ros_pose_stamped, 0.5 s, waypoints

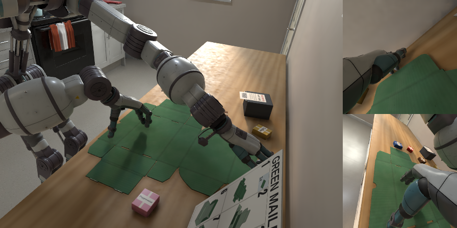R 584 -125 880, 1 2 -100, 50 87 2, 119, tips 22 -14 152, 30 130 154, 6 130 154. L 1020 -95 842, 16 20 -97, -98 -8 -18, 0, tips 83 -118 99, 33 -101 130, 7 -105 137. Base. Camera 985 -780 1416, -29 80 -52, 92 38 7
right_pose: {position: {x: 0.5839, y: -0.1251, z: 0.8803}, orientation: {x: 0.259, y: 0.966, z: 0.011, w: 0.003}}
right_gripper: {position: 0.1190}
right_thumb: {thumb_x: 0.0219, thumb_y: -0.0140, thumb_z: 0.1518}
right_index: {index_x: 0.0304, index_y: 0.1296, index_z: 0.1536}
right_middle: {middle_x: 0.0057, middle_y: 0.1300, middle_z: 0.1543}
left_pose: {position: {x: 1.0200, y: -0.0949, z: 0.8424}, orientation: {x: -0.735, y: 0.666, z: 0.008, w: 0.132}}
left_gripper: {position: 0.0000}
left_thumb: {thumb_x: 0.0832, thumb_y: -0.1176, thumb_z: 0.0988}
left_index: {index_x: 0.0334, index_y: -0.1008, index_z: 0.1297}
left_middle: {middle_x: 0.0067, middle_y: -0.1053, middle_z: 0.1374}
base: {forward: 0.0000, left: 0.0000, turn_left: 0.000}

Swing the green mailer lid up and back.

right_pose: {position: {x: 0.5842, y: -0.1248, z: 0.8804}, orientation: {x: 0.259, y: 0.966, z: 0.010, w: 0.003}}
right_thumb: {thumb_x: 0.0219, thumb_y: -0.0141, thumb_z: 0.1521}
right_index: {index_x: 0.0303, index_y: 0.1296, index_z: 0.1537}
right_middle: {middle_x: 0.0056, middle_y: 0.1295, middle_z: 0.1550}
left_pose: {position: {x: 1.0000, y: -0.0946, z: 0.8413}, orientation: {x: -0.735, y: 0.666, z: 0.009, w: 0.129}}
left_index: {index_x: 0.0334, index_y: -0.1001, index_z: 0.1302}
left_middle: {middle_x: 0.0063, middle_y: -0.1047, middle_z: 0.1372}
